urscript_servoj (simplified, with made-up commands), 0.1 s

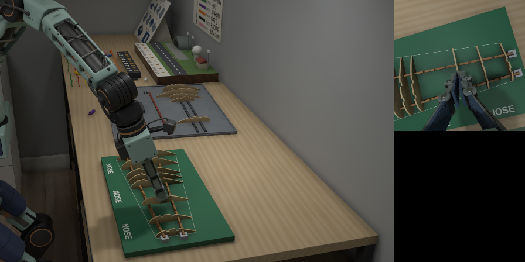R joints 52 43 -4 77 24 51 -68, 469 -477 914, 34 0 -94, 0 -100 0, 2. Torso joints 305. Base. Camera 250 -1455 1537, 27 87 -42, 96 -28 3
servoj([0.9023, 0.7436, -0.0685, 1.3483, 0.4208, 0.8905, -1.1867])
rq_move(251)
set_torso([0.305])
set_base([0.000, 0.000, 0.0000])

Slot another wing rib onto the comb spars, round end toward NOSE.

servoj([0.9034, 0.7490, -0.0681, 1.3447, 0.4211, 0.8891, -1.1877])
rq_move(255)
